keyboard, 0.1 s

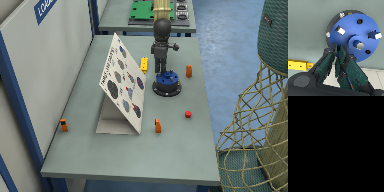R 81 858 1257, 0 100 0, -23 0 -97, 9. Base. Camera 944, 0 63 77, 100 0 0

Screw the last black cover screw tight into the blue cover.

> x8
